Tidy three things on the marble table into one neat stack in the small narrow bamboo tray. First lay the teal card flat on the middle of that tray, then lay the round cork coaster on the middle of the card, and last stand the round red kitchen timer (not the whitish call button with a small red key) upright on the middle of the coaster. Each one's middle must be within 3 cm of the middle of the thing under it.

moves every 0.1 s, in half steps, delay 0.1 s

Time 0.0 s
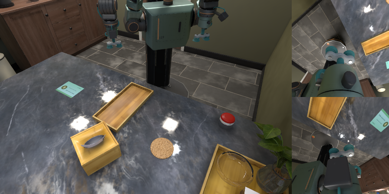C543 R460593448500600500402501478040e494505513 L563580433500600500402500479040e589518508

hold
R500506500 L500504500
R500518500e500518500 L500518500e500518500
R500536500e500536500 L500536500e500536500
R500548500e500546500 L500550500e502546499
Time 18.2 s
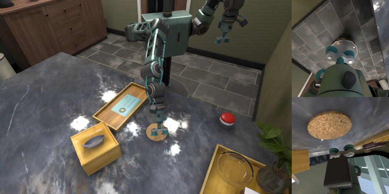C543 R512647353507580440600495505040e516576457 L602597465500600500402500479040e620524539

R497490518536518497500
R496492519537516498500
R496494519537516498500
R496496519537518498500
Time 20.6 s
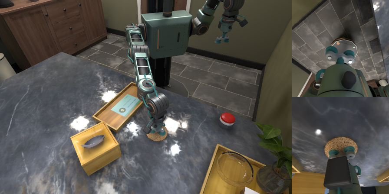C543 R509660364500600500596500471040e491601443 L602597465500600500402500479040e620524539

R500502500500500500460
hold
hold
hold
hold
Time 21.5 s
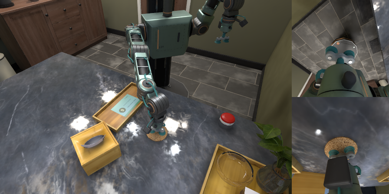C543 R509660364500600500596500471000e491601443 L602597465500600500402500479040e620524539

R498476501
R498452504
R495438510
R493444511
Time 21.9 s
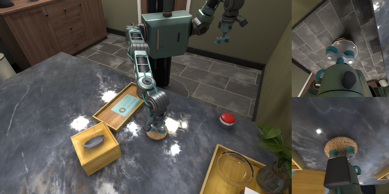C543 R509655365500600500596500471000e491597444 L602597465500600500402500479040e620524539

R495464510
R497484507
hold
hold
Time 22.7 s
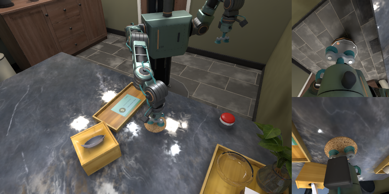C543 R507647368500600500595500470000e491587446 L602597465500600500402500479040e620524539

R457498548500526500500
R451498554500534500500
R450498555501538502500
R451498554501538502500
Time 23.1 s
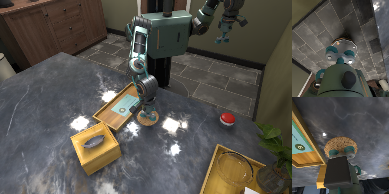C543 R499647378501600499587499451000e494571452 L602597465500600500402500479040e620524539

R451500554503536501500
R451500554502536499500
R451500554500536500500e497454530
R453500553501536502500
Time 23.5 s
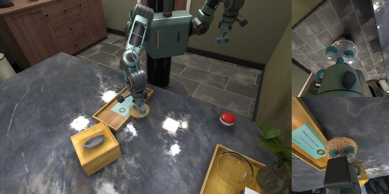C543 R488647389501600499571499429000e496560459 L602597465500600500402500479040e620524539

R454500555501536502500
R453504553501538502500
R453510553500536500500
R453524553502528499500
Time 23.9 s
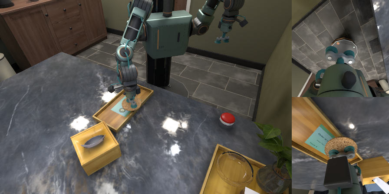C543 R478647401500600500550500413000e496552465 L602597465500600500402500479040e620524539

R457536548502520499500
R473544529
R490542511
R500532500
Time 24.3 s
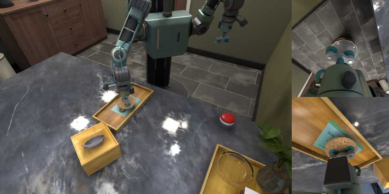C543 R471655409501600500539500408000e494551465 L602597465500600500402500479040e620524539

R502522499498500501530
hold
R500506500500500500500
hold
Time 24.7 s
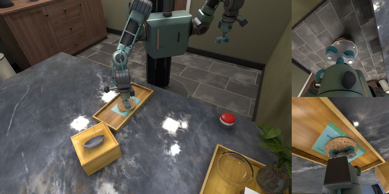C543 R471658409500600500539500408040e495553463 L602597465500600500402500479040e620524539

hold
hold
hold
hold
R500488500
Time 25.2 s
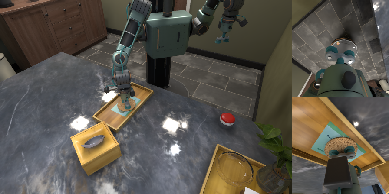C543 R471658409500600500539500408040e495553463 L602597465500600500402500479040e620524539

R502470499
R510442496499502498500
R524418492500506496500
R552414484498514489500
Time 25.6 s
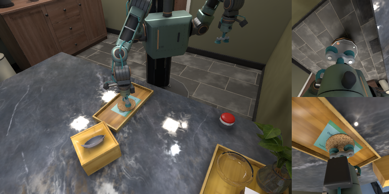C543 R473650408501600499538499407040e494550466 L602597465500600500402500479040e620524539

R577432476498520482500
R596456468498524478500
R603474464496526474500
R607486464496528474500
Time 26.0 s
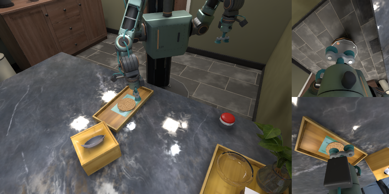C543 R489637403513599497523494403040e491544472 L602597465500600500402500479040e620524539

R610492464496528474500
R610496464494528475500
R611498463493528474500
R610498464495528473500
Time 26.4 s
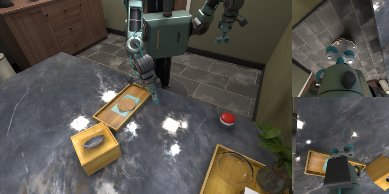C543 R512635395529595489501488401040e489545470 L602597465500600500402500479040e620524539

R611498463495528473500
R609498463494528475500
R611498463494528475500
R610498464494528475500
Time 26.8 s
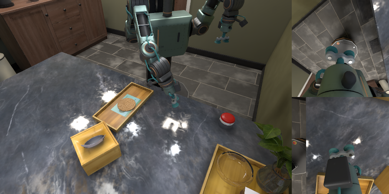C543 R535635387542588479479487403040e492550466 L602597465500600500402500479040e620524539

R610498464493528474500
R610498464493528474500
R611498463495528473500
R611498463496528474500
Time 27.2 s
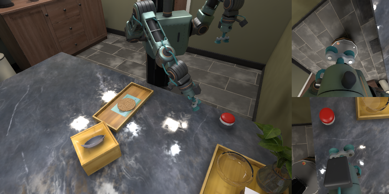C543 R558634380552579466458489410040e499557462 L602597465500600500402500479040e620524539

R611498463494528475500
R611498463493528474500
R610498464492526476500
R604498466493522481500
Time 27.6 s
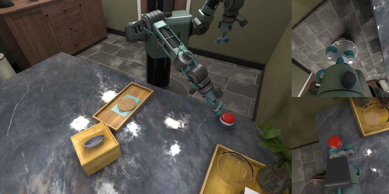C543 R581633372557568453439496421040e510567459 L602597465500600500402500479040e620524539

R599498469496516486500
R573498478497508492500
R548500486498504497500
R522500493
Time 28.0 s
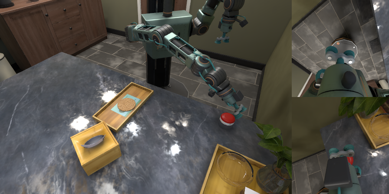C543 R599632366557563447432500427040e522584458 L602597465500600500402500479040e620524539

hold
hold
hold
R496512498
R492524495
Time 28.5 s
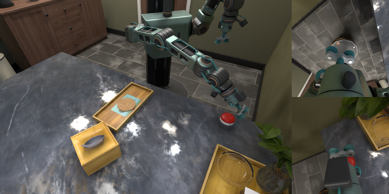C543 R601632366557562446431500427040e525589458 L602597465500600500402500479040e620524539

R490536495501500502500
R491544496
R494548499501500502500
R494546501504500502500
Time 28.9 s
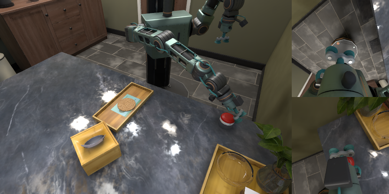C543 R599639365557563446431500427040e524592457 L602597465500600500402500479040e620524539

R484530512
R471512525502500503500
R463504535
R461504536502500503500
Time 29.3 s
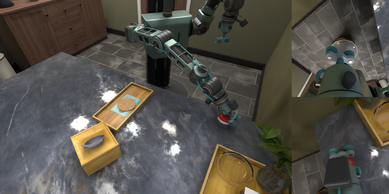C543 R596645367556564447431500427040e522588457 L602597465500600500402500479040e620524539

R462504533
R462504533
R463502535
R463502535
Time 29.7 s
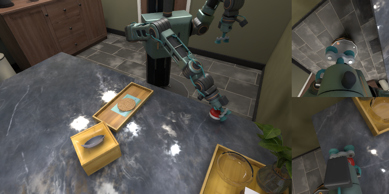C543 R588645375555565448431499427040e518575459 L602597465500600500402500479040e620524539

R463504535e471460506
R464504532
R468504527
R475500520
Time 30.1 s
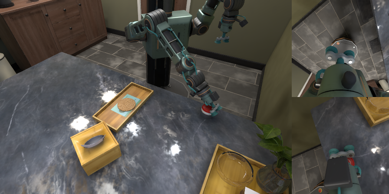C543 R581645382555565448431500427040e512566461 L602597465500600500402500479040e620524539

R487488510
R498474501503500501500
R501462497508502505500
R497456499514506510500
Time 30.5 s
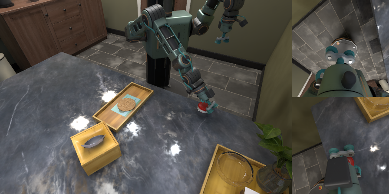C543 R577643385555566449431500427040e510562462 L602597465500600500402500479040e620524539

R494462501521508518500
R490472504527510524500
R486480504529512524500
R482484504529512524500
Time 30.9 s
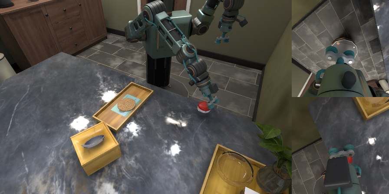C543 R576635385544578456428502431040e512559466 L602597465500600500402500479040e620524539

R480486506530510526500
R480486506530510526500
R480488506529512524500
R481488507529512524500
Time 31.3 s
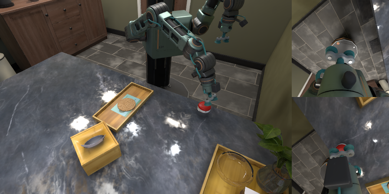C543 R572632386526593472422503438040e516562466 L602597465500600500402500479040e620524539

R478488507530512526500
R479488508529510524500
R479488508524508520500
R482488509517506515500
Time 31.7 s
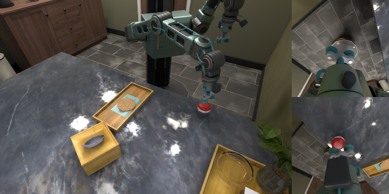C543 R568629387507599492417502445040e521571463 L602597465500600500402500479040e620524539

R487494506510504508500
hold
R500500500501500502500
hold
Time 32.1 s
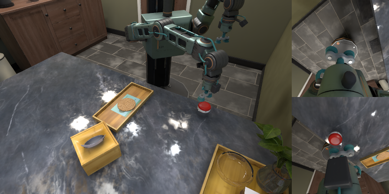C543 R565628389501600500415500447040e523577461 L602597465500600500402500479040e620524539

hold
R498514501500500500460
R497530499
R497550499
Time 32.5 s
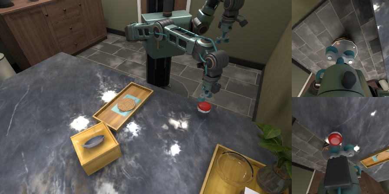C543 R565629389500600500415500447040e523577461 L602597465500600500402500479040e620524539

R498564501
R500558500
R500546500
R500530500
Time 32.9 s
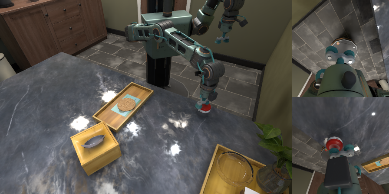C543 R565641389500600500415500447000e523580460 L602597465500600500402500479040e620524539

R500520500
R500512500
hold
R500512500
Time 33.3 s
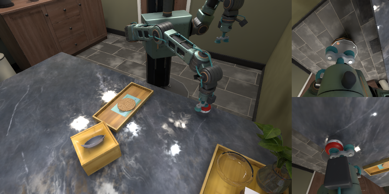C543 R565644389501600501415502447000e522581459 L602597466500600500402500479040e620524539

hold
R500510500
R500498500
R498482501
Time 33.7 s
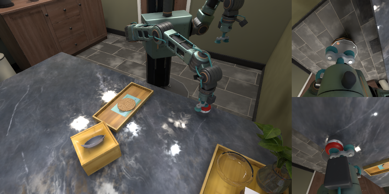C543 R565644389502600501415502447000e522581459 L602597465500600500402500479040e620524539

R495454503
R490432506
R491438508
R493458507
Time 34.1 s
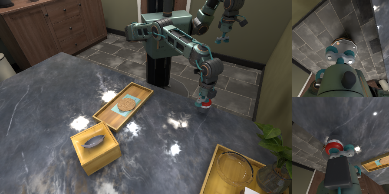C543 R563634389502600501415502447000e521576460 L602597465500600500402500479040e620524539

R495482503
hold
hold
R500498500495500508500
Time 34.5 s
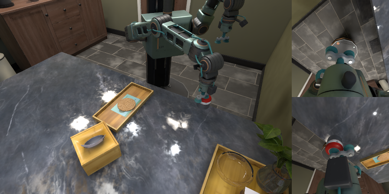C543 R563631390502600501415502447000e520573461 L602597465500600500402500479040e620524539

hold
R500498500495500508500
hold
hold
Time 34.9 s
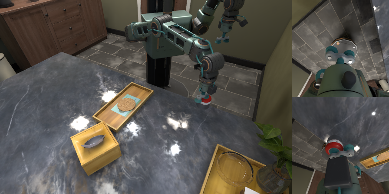C543 R563631390500600501415501447000e521573462 L602597465500600500402500479040e620524539

R486498504496500505500
R467498507
R436498511
R412498515
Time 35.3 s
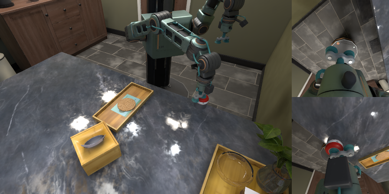C543 R558631391500600500415500447000e519569463 L602597465500600500402500479040e620524539

R397496517
R387496519
R384496518
R386496517
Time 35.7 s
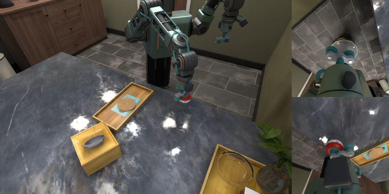C543 R536631394501600500415500447000e507555466 L602597465500600500402500479040e620524539

R387496519
R387496519
R387494519
R387496519
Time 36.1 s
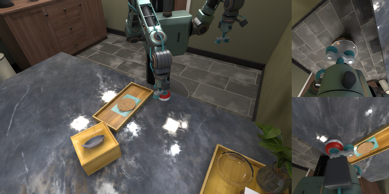C543 R512630398501600500415501447000e495545471 L602597465500600500402500479040e620524539

R389496518
R389496518
R389498518
R390502517
